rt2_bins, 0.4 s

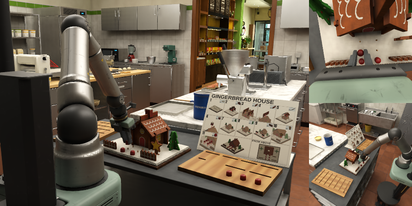R 536 178 69, 34 -4 -94, -11 -99 0, 20. Base. Camera -562 -598 525, 85 49 -20, 50 -87 1

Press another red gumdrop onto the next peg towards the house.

0 129 128 115 128 128 128 254 128 128 128
